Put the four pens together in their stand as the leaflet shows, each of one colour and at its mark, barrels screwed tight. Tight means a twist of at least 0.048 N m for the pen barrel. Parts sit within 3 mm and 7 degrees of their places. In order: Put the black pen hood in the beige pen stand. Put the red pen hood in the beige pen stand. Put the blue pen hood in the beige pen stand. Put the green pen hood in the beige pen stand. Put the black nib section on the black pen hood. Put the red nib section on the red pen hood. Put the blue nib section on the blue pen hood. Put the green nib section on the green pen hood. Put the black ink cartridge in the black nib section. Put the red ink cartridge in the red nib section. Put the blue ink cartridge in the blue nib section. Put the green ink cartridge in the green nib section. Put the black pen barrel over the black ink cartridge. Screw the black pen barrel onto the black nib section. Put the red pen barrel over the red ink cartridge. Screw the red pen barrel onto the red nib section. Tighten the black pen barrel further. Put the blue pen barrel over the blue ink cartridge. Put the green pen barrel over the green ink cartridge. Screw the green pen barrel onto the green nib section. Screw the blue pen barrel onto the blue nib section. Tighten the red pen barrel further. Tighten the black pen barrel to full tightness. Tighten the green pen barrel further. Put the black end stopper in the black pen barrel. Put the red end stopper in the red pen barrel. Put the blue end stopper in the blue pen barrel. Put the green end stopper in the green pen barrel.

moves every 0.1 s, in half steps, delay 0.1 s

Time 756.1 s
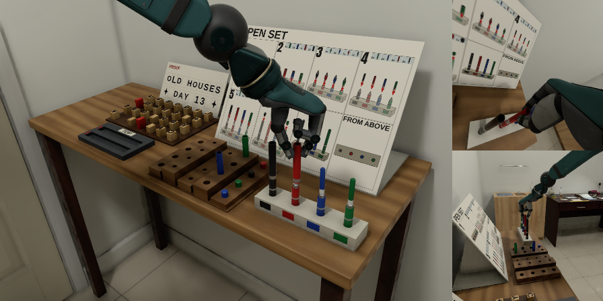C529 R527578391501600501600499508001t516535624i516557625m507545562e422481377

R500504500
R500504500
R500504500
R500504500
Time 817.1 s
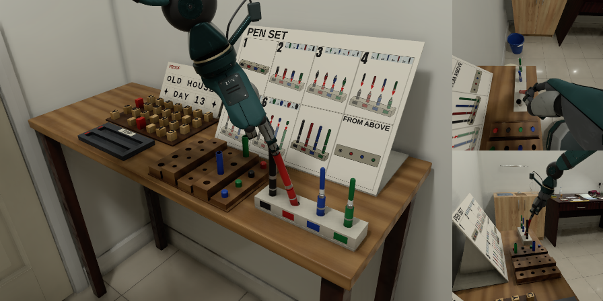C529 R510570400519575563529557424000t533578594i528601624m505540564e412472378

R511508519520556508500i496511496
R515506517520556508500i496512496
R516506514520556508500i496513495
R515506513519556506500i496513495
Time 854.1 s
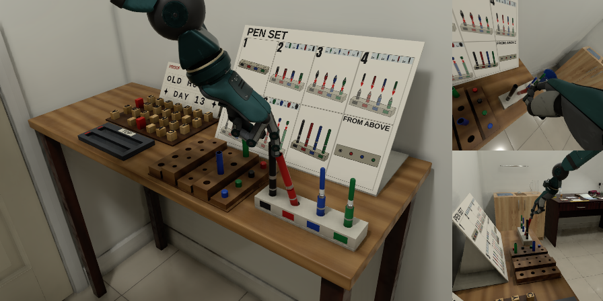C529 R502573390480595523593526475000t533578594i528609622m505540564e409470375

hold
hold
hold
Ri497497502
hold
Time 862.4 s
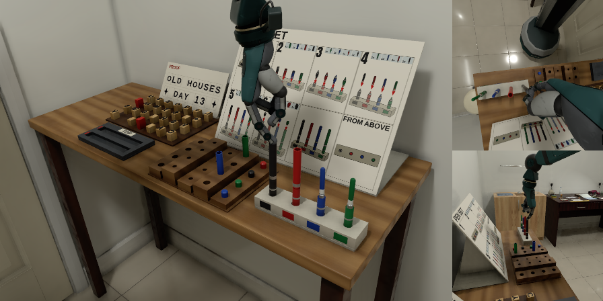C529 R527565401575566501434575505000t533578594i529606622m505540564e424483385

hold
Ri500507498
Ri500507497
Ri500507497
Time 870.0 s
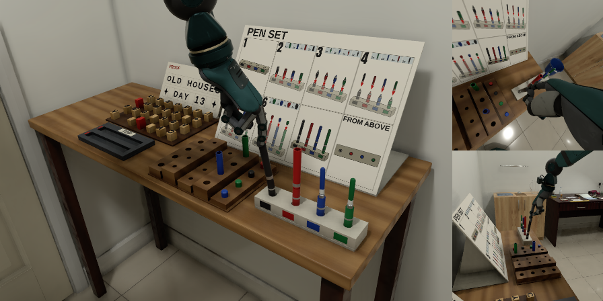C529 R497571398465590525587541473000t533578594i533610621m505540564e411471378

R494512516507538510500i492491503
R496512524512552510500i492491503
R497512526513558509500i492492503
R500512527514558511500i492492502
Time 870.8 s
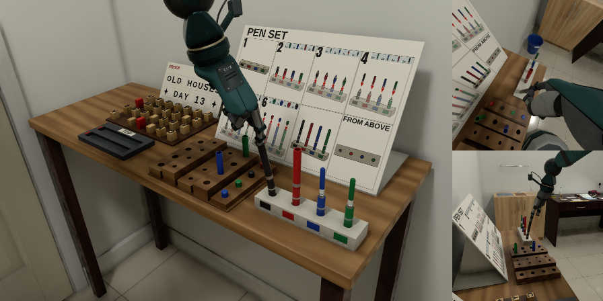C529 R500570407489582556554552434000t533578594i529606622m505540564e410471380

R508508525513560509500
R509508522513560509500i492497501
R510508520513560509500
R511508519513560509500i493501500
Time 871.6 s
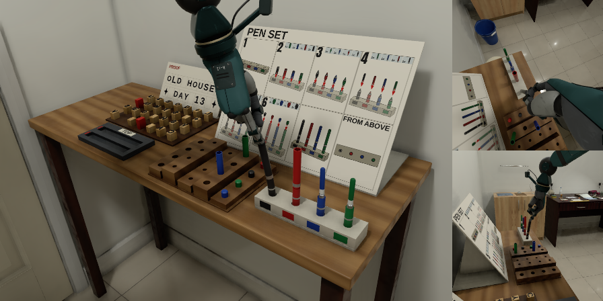C529 R510567410535571561490568427000t533578594i527601624m505540564e413473382

R512508507512560507500i494510497
R513508505512560507500i494512496
R512510503512560505500i495513496
R511510499513560505500i496514495
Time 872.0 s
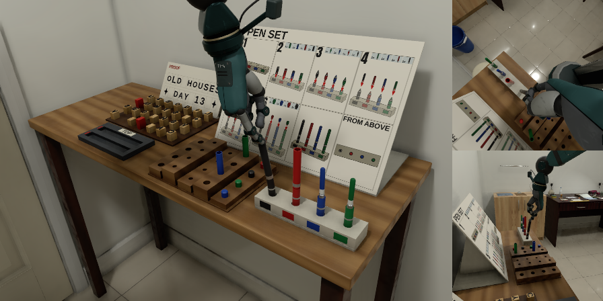C529 R515567408558567547459573446000t533578594i526600624m505540564e415475383

R512508497513560505500i497516495
R511508499509546505500i497518494
R502510504506524504500i498519493
Ri499519492
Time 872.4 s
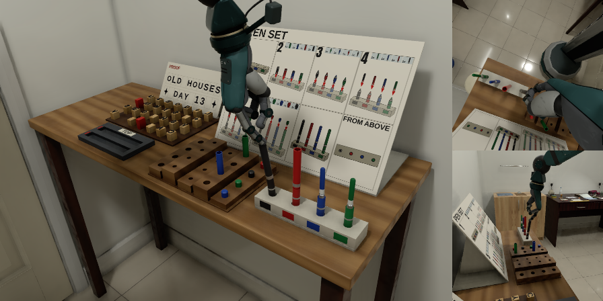C529 R518566406568566532444575465000t533578594i525603624m505540564e417477384

Ri499519491
Ri500519491
R495512504501502502500i500520491
Ri501519492
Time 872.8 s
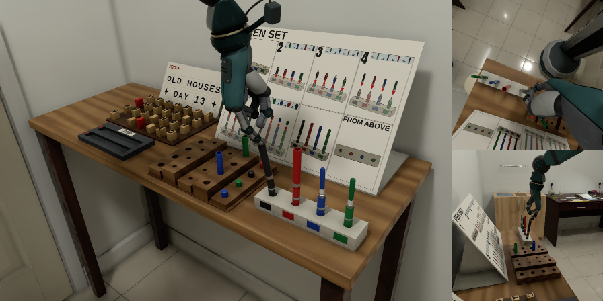C529 R518566406568566532444575466000t533578594i526604623m505540564e417477384

Ri501520491
Ri501520491
R498512505i501520491
R504510505i501521490
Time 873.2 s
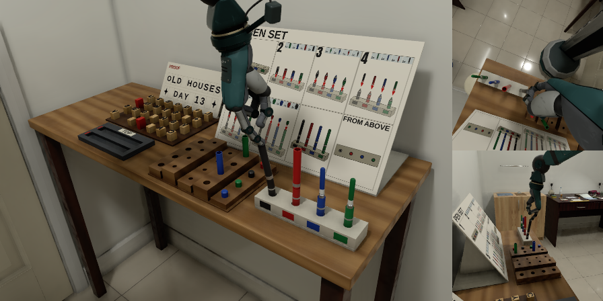C529 R518566406568566532444575466000t533578594i527606623m505540564e417477384

R509508505i502521489
R511508504i502521489
R511508504
R511508504500502500500
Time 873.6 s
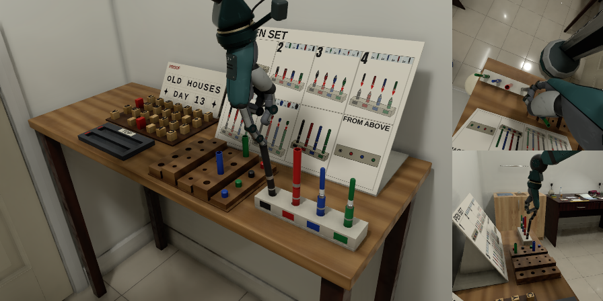C529 R521565407568566532443575466000t533578594i528613620m505540564e419479384

R512510503i502516491
R515510504i502516491
R512512503i503514492
Ri503511493
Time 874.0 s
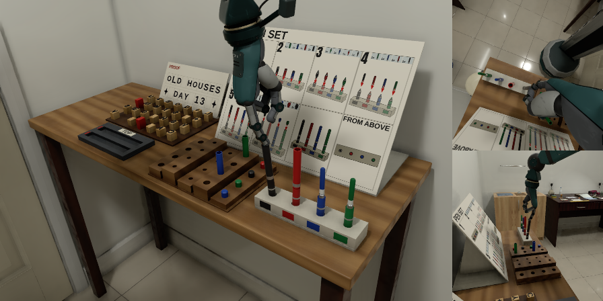C529 R523564407568567531442574466000t533578594i528619617m505540564e421480385

Ri504509494
Ri504508495
Ri504507496
Ri504506497
R503512501i504505497
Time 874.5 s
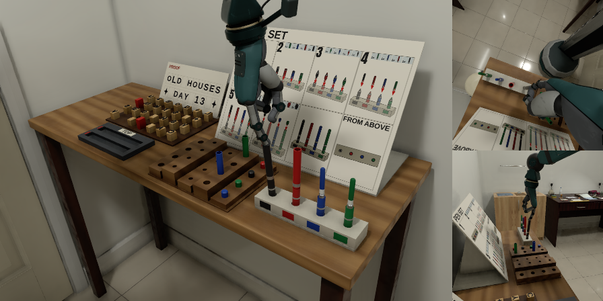C529 R523564407567567531442574466000t533578594i529618617m505540564e421481385

R502510499i503505498
R502508499i502504498
R503504501i501502499
R501502502i500501499
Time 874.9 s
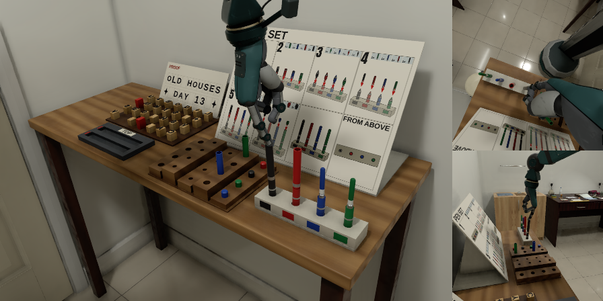C529 R524564407568567531442574466000t533578594i532615619m505540564e421481385

R502498504i499500500
R500494504i498500500
R501490502i498499500
R500490500i498498501
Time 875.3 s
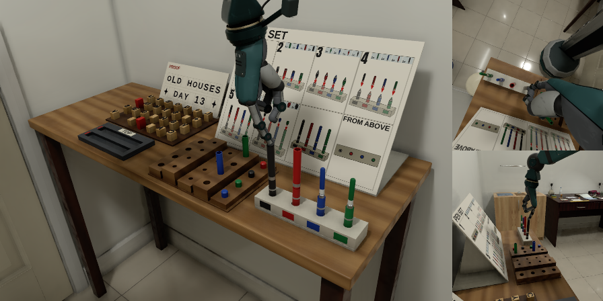C529 R524564407568566531442575466000t533578594i531615619m505540564e421481385

R500494500i499496502
hold
Ri500497501
hold
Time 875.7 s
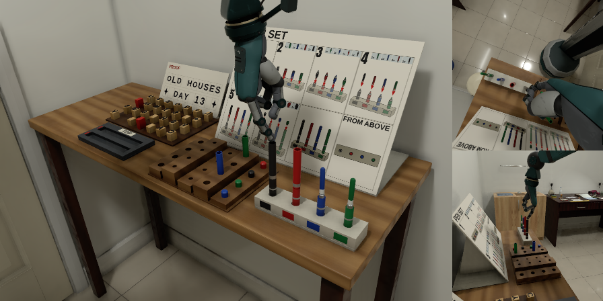C529 R524562407568566531443575466000t533578594i529611621m505540564e420480385

Ri500500499
Rt507504500i500508496m500497509
Rt516511496i499516492m500509542
Rt520517490i498525484m499557561
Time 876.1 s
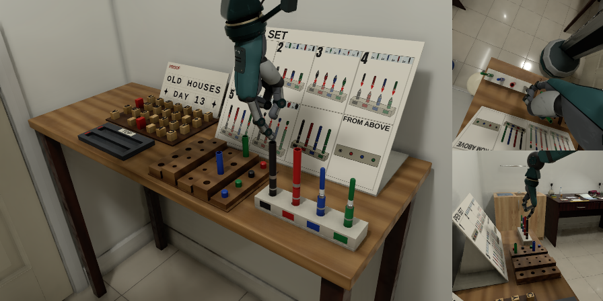C529 R524562407568566531443575466000t534579594i529612620m505539566e420480385

Rt516520482i498524481m500604534
Rt508517481i499516485m499601495
hold
Ri499501498m499511492
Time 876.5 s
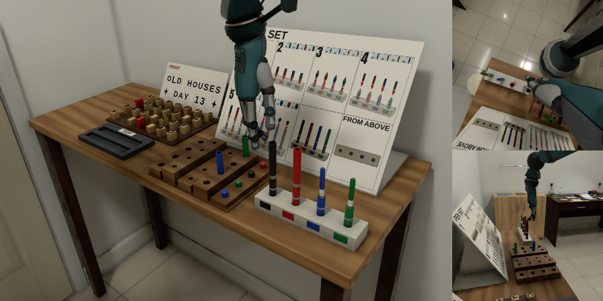C529 R524562407568566531443575466022t558600579i527640601m505632619e420480385

Rt500497503i495486514m499487509
Rt499482512i490454528m499445519
Rt491468515i492424527m501410492
Rt478457507i496426512m502417460
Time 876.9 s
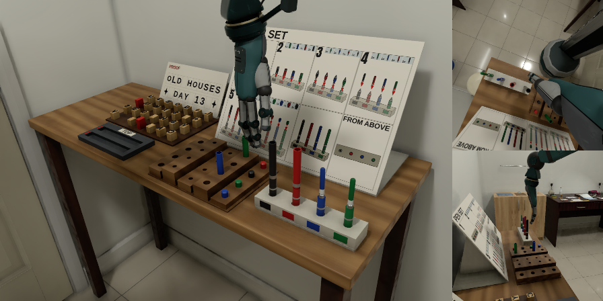C529 R524562407568566531443575466012t556599579i521625614m503627621e420480385

Rt471459497i499454500m502454455
Rt478472494i500483497m501488474
Rt487487495i500497499m501497492
Rt494496496i500497499m500499494
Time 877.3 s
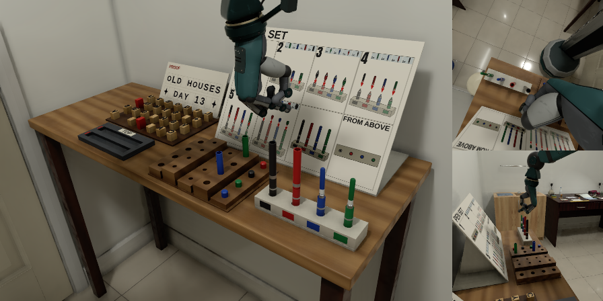C529 R524562407568566531443575466000t529551584i517554626m506544581e420480385

R499500498499494498500t496496498i500495499m500500495
R500500496495476498500
R501502493488452499500i501497499
R501506488484426499500
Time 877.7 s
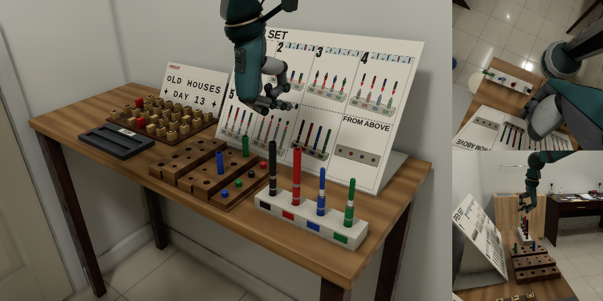C529 R524562407567566535446575461000t521546580i517550625m506543574e420480384

R499508485480410496500i500499500
R498510481479404497500i500499500
R496514482479402497500
R497518484479402497500i500499500
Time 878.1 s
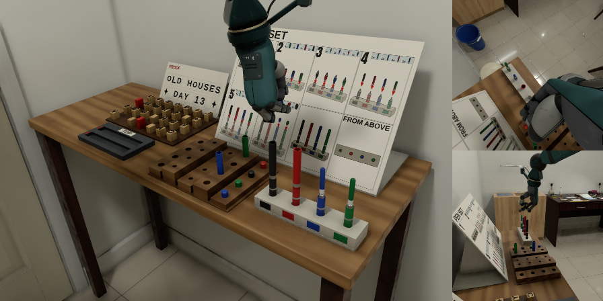C529 R523564405539571558481568429000t521545580i517548625m506543574e421480382

R497518484479400497500i500501500
R495516485479400499500i500501500
R494518487479398499500
R496516491479396499500
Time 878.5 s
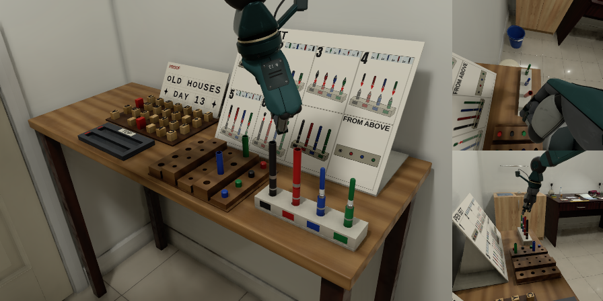C529 R520568402497580559536556426000t521544580i518546624m506543574e424483379

R495516494479396499500i500502501
R496512497481394498500
R498510501481392498500
R499506507481390498500i499501500
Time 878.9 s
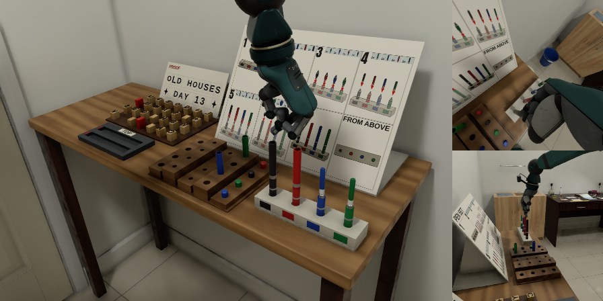C529 R518572399462587531580547463000t521544580i518547624m506543574e428488379

R498504510481390498500
R499502512481388498500
R497500512481394498500
R498500510486412498500
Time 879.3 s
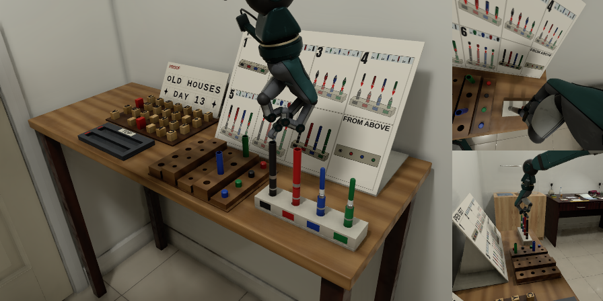C529 R517573399458589484585545526000t521544580i518546624m506543574e431492382

R496500506490436498500
R497500504496466500500
hold
hold
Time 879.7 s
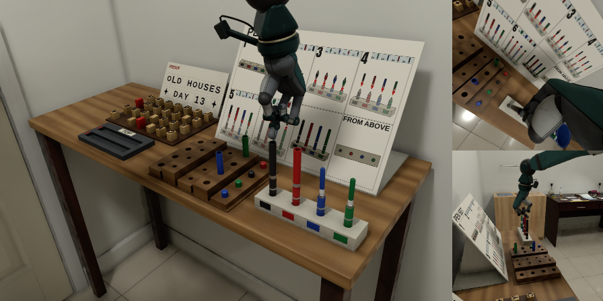C529 R517572399472587460565548559000t521544580i518546624m506543574e431492384

R500500500500500500500
hold
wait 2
R500506500
R501512502
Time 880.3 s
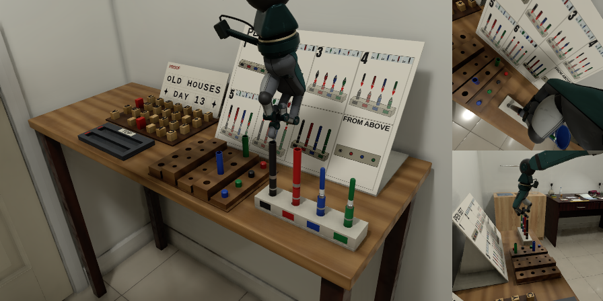C529 R518572399473587459565548559000t521544580i518546624m506543574e431492384

R503514501
R502510499
R499508498
R500508500
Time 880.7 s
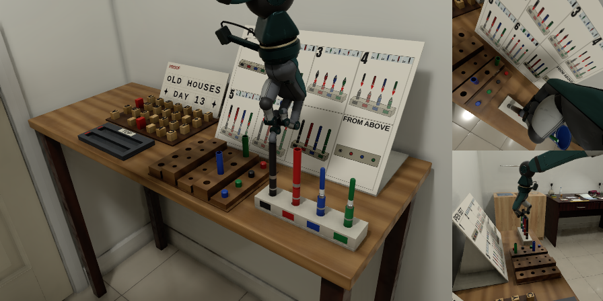C529 R518575399472587459565548559000t521544580i518546624m506543574e432493384

R501508502i500502501
R500510500
R496510500i499506502
R490510498i499505502
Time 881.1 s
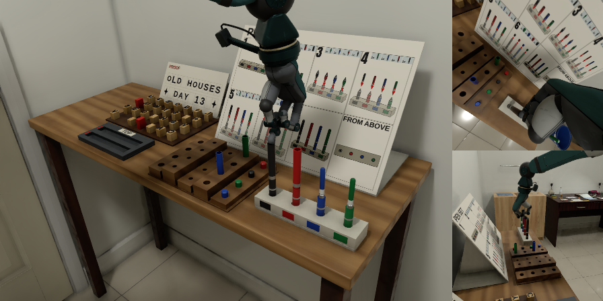C529 R518576399473587460565548559000t521544580i518542622m506543574e432494384

R486510498i499506502
R481510498i499507503
R481510498
R481510498i498509503
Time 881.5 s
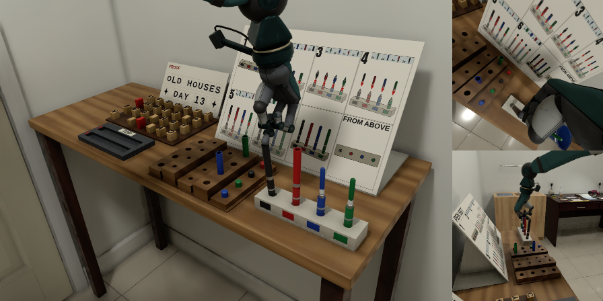C529 R515576399473587460565548559000t521544580i518541622m506543574e430491384

R486510498i498513504
R489510496i497515505
R495510498i497515505
Ri497515505
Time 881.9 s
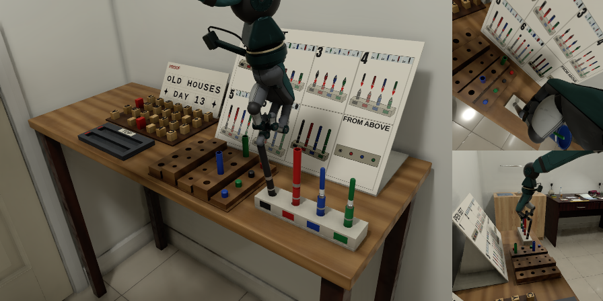C529 R513576399473587460565547559000t521544580i518543622m506543574e428489384

R496514500
Ri497515504
hold
Ri497515504
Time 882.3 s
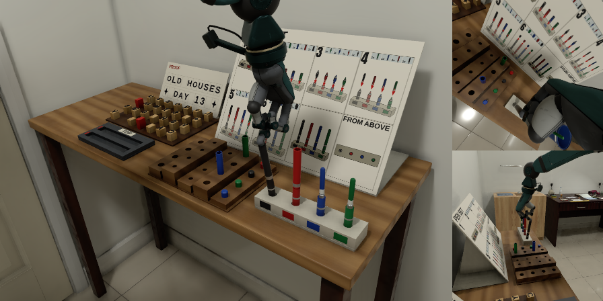C529 R513576399473588460565547559000t521544580i518544623m506543574e428489384

Ri497519505
Ri497515505
Ri497519505
Ri498514504
Ri497517505
Ri497515505
Ri497514505
R496516497501504502500i498513504
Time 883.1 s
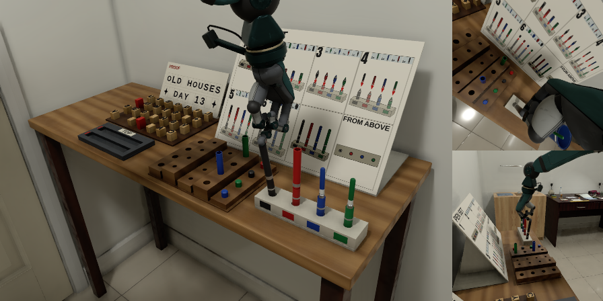C529 R513576399473588460565547559000t521544580i518546623m506543574e428489384

R496516497501508502500i499507503
R496516497501512502500i498510504
R496516497502514504500i499506503
R496514495502516504500
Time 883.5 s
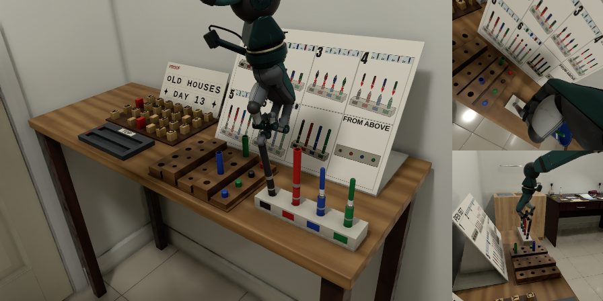C529 R513576399471588462568547557000t521544580i518544622m506543574e428489384

R494514496503516501500i499506502
R495512498503516501500i499505502
R495512498503516501500
R496512497502514504500
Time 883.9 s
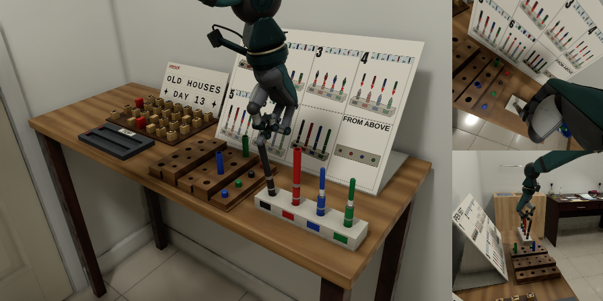C529 R513576399467588467574546550000t521544580i518543622m506543574e428489383

R496512495501510502500i499504502
R495512498501506502500i499503501
Ri499503501
Ri500502501
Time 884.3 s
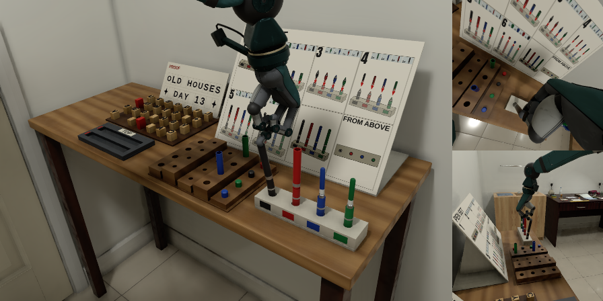C529 R513576399464589470577546545000t521544580i518542622m506543574e429489383

hold
hold
R494510496501504502500i500501501
R494510496501510502500
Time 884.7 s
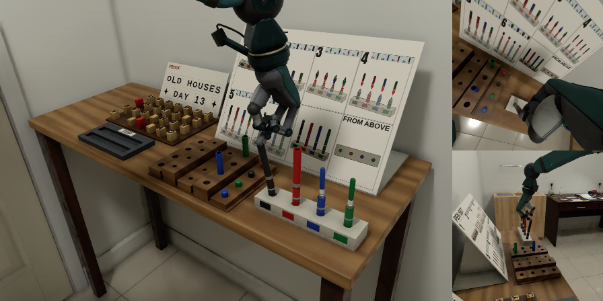C529 R513577399464589470577546545000t521544580i519541621m506543574e429489383

R494510496503514501500
R494510496503514501500
R494510496503514501500
R494510496504516503500i499503501
